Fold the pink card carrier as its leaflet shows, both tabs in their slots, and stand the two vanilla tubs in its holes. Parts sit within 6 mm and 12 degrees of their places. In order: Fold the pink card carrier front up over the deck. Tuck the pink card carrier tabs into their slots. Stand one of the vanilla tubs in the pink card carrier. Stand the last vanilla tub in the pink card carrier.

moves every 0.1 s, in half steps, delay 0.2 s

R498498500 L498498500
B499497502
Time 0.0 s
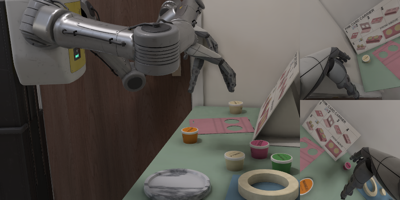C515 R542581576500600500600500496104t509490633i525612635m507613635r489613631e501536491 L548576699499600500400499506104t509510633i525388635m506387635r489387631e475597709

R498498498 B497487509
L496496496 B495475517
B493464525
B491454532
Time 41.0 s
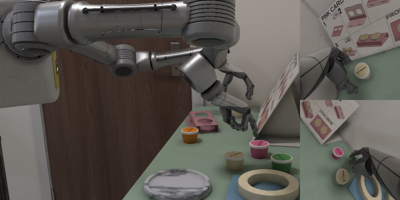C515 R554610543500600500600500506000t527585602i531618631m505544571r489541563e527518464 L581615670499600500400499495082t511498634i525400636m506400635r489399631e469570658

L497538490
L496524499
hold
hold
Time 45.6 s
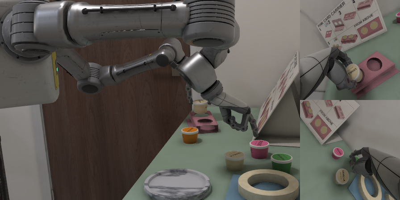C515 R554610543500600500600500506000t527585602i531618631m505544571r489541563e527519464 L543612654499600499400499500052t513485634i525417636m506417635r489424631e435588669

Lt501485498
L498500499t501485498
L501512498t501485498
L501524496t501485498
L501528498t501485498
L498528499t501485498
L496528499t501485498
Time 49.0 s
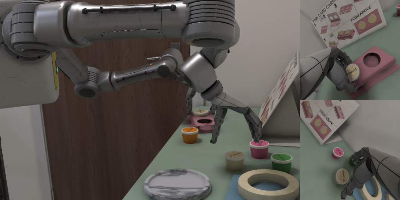C515 R554610543500600500600500506104t509490633i525613634m506612635r489610632e527519464 L543622653499600499400499500073t511494634i525405636m507404636r489404632e433591666

R497534497t502511501i500493501m500489500r500489500 L500440511
R497538497t501503500i500495500m500495500r500496500 L502430530
R498538499t500502499i500495500m500496500r500497500 L502436554
R498536499t500502500r500499500 L501456573
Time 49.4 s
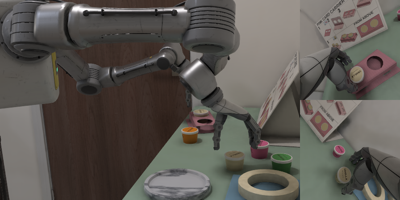C515 R554616543500600500600500506087t510500634i525605636m506602635r489602631e527522464 L543613655499600500400499500073t511494634i525405636m507404636r489404632e434589668

R498524499t501506500i500495500m500495500r500496500 L500468583
R498510499t501508500i500492500m500492500r500493500 L500472583
Rt502510500i500490500m500490500r500490500 L499478561
Rt502510500i500489500m500489500r500489500 L499488527
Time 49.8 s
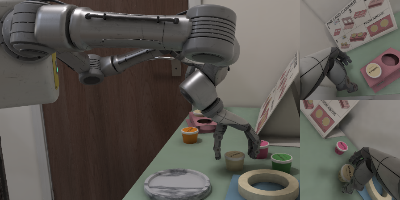C515 R554623543500600500600500506079t511504634i525598636m506598635r489599631e528527466 L544604672499600499400499500073t511494634i525405636m507404636r489404632e435580676

Rt502510500i500489500m500489500r500489500
Rt502510500i500495500m500494500r500495500
Rt500503500i500495500m500495500r500495500
Rt500502500i499498500m500499500r500495500
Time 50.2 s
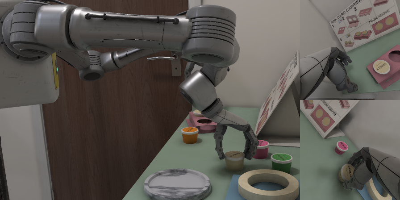C515 R554623543500600500600500506055t513515634i525585636m506585635r489585631e528527466 L544602678499600499400499500073t511494634i525405636m507404636r489404632e435577678

R498494499t500507499i499495499m500498499 L498498499
R497468501t501514498i499493499m500497499 L500492517
R497440509t501514498 L500486534
R491428535t501515498i500490499m500494499r500498500 L497488525
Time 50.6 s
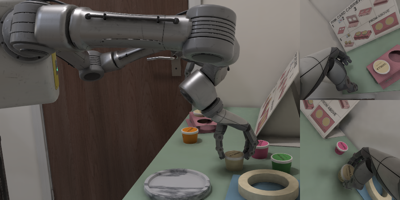C515 R554622543500600500600500506053t513515634i525584635m506585635r489580631e528527466 L544602678499600499400499500073t511494634i525405636m507404636r489404632e435577678

R488434562t501514498m500493499
R487458583500500500500t500514498i499490499r500498500
R487484595t500514498
R485496599t500515498
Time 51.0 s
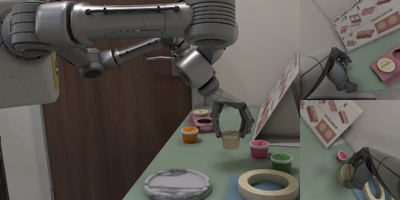C515 R553608553500600500600500506052t513516634i526584636m506585635r489578631e529520470 L544601683499600499400499500073t511494634i525405636m507404636r489404632e435575680

R485498599t500515498
R485498599t500515498
R483498600t500515498
R485498599t500515498
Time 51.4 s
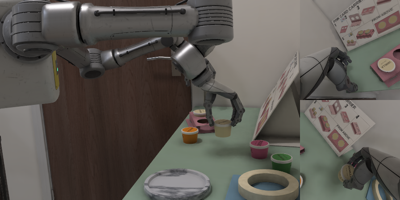C515 R550607575500600500600501506052t513516634i525583636m506584635r489578631e531522490 L544601683499600499400499500073t511494634i525405636m507404636r489404632e435575680

R485498599t500515498
R485498599t500515498
R485496599t500515498
R485496599t500515498
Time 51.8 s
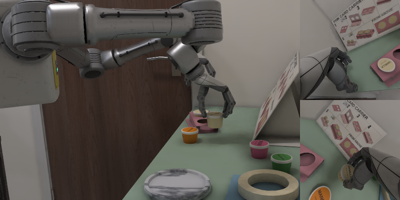C515 R548607598499600500600501506052t513516634i525583636m506584635r489578631e529525512 L544601683499600500400499500073t511494634i525405636m507404636r489404632e435575680

R486498597t500515498e458526593
R487502595t500515498
R487508589t500515498
R491516565t500515498
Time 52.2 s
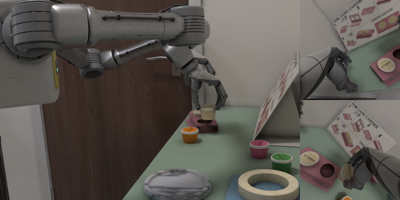C515 R545608620499600499600501506052t513516634i525583636m506584635r489578631e521529533 L544601683499600500400499500073t511494634i525405636m507404636r489404632e435575680

R495526538t500515498
R499518515t500515498
Rt500515498
Rt500515498
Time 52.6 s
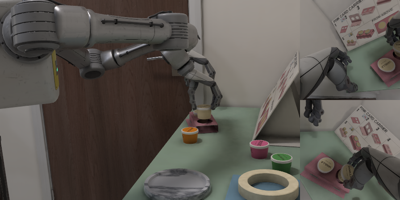C515 R543612634499600499600501506052t513516634i525583636m506584635r489578631e511534548 L544601683499600499400499500073t511494634i525405636m507404636r489404632e435575680

Rt500515498
Rt500515498
Rt500515498
Rt500515498
Rt500515498
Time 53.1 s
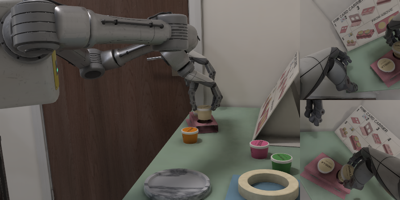C515 R544612634500600500600500506052t513516634i525583636m506584635r489578631e511534548 L544601683499600499400499500073t511494634i525405636m507404636r489404632e435575680

Rt500515498
Rt500515498
Rt500515498
Rt500515498
R498504495t500515498
R498516493t500515498
R498526493t500515498
R499528496t499515498
R499528496t499515498
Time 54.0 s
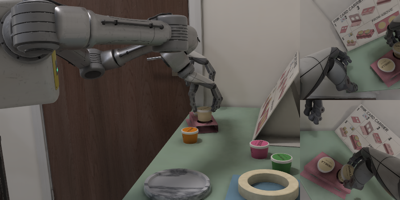C515 R544614633500600500600500506052t513516634i525583636m506584635r489578631e511535548 L544601683499600499400499500073t511494634i525405636m507404636r489404632e435575680

R498528495t499515498
R497520497t500507499i500495499m500497499
Rt500501500i500500501m500499500
Rt500499500i500501500m500501500r500501500
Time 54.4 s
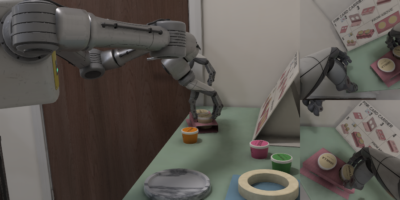C515 R544621633500600500600500506052t513516634i525583636m506584635r489578631e509539549 L544601683499600499400499500073t511494634i525405636m507404636r489404632e435575680

Rm500501500
Rt500499500i500501499m500501500r500502500
Ri500501500m500502500r500502500
Rt499496500i500506500m500505500r500506500
Rt499493500i500509500m500508500r500512500
Rt499493500i499509500m500508500r500515500
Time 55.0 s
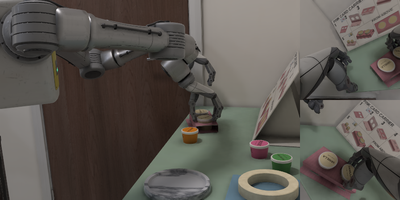C515 R544622633500600500600500506056t513514634i525585635m506586635r489579631e509540549 L544601683499600499400499500073t511494634i525405636m507404636r489404632e435575680

hold
hold
hold
hold
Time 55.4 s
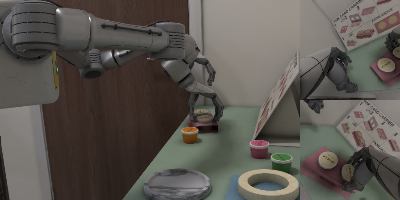C515 R544623633500600500600500506072t511507634i525595636m506595635r489594632e509540549 L544601683499600499400499500073t511494634i525405636m507404636r489404632e435575680

hold
R497466497
R493434495
R474418495
R451416493
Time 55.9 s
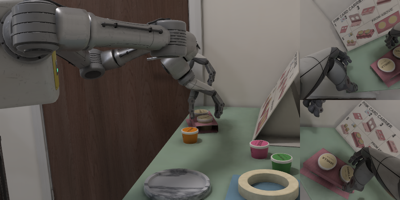C515 R543618633500600500600500506073t511506634i524596636m506595635r489596631e510538549 L544601683499600499400499500073t511494634i525405636m507404636r489404632e435575680

R434420495e508460496
R426430494
R433442492
R446456495
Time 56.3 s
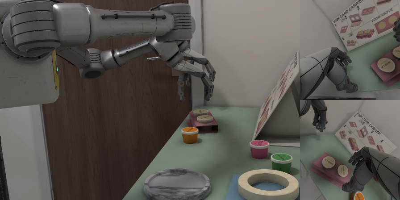C515 R532601632500600501600500506073t511506634i524596636m506595635r489596631e514527546 L544601683499600499400499500073t511494634i525405636m507404636r489404632e435575680

R469476497
R489492496
hold
hold
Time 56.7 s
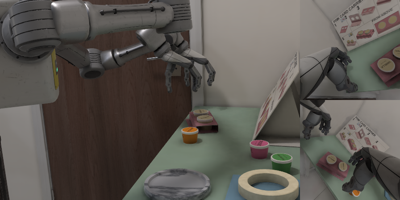C515 R523593632500600501600500506073t511506634i524596636m506595635r489596631e514521546 L544601683499600499400499500073t511494634i525405636m507404636r489404632e435575680

hold
hold
hold
hold
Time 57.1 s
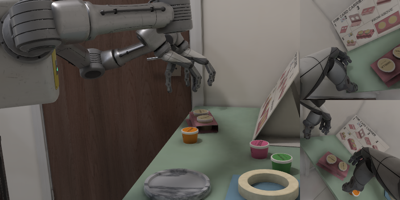C515 R523593632500600500600500506073t511506634i524596636m506595635r489596631e514521546 L544601683499600499400499500073t511494634i525405636m507404636r489404632e435575680

hold
hold
hold
hold
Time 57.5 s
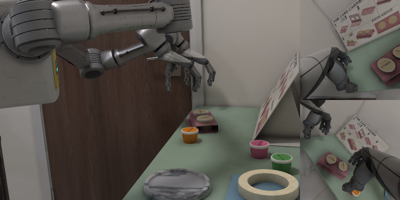C515 R523593632500600500600500506073t511506634i524596636m506595635r489596631e514521546 L544601683499600499400499500073t511494634i525405636m507404636r489404632e435575680

done
